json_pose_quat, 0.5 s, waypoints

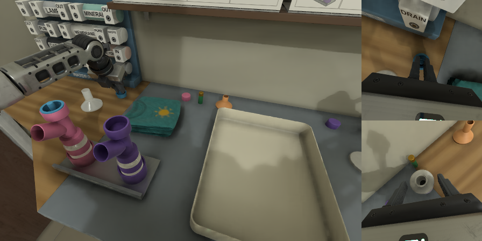R 605 -469 52, 56 -37 -74, -55 -83 0, 76. L 603 397 34, 42 2 -91, 4 -100 0, 11. Base. Head 15 43. Camera 120 21 394, 71 19 -68, 26 -97 0
{"right": {"position": [0.605, -0.469, 0.052], "rotation": [0.102, 0.894, -0.269, 0.343], "gripper": 0.076}, "left": {"position": [0.603, 0.397, 0.034], "rotation": [0.006, -0.976, -0.020, -0.216], "gripper": 0.011}, "base": [0.000, 0.000, 0.000], "head": [0.260, 0.752]}

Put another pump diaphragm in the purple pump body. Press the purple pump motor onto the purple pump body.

{"right": {"position": [0.605, -0.469, 0.050], "rotation": [0.101, 0.894, -0.269, 0.344], "gripper": 0.042}, "left": {"position": [0.602, 0.398, 0.037], "gripper": 0.000}}
